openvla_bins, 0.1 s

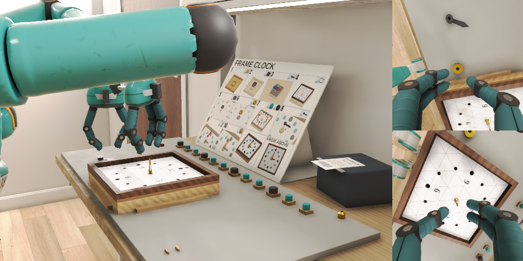R -106 26 897, 5 95 32, 49 -30 82, 28, tips 0 -23 146, 12 22 147, -12 22 147. L -214 29 1017, 0 98 22, 98 -5 21, 28, tips 0 23 146, 12 -22 147, -12 -22 146. Base. Camera 337, -1 -97 -22

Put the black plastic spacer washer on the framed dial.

148 127 136 124 100 122 57 128 128 128 128 128 128 128 128 128 128 128 128 128 128 128 56 128 128 128 128 128 128 128 128 128 128 128 128
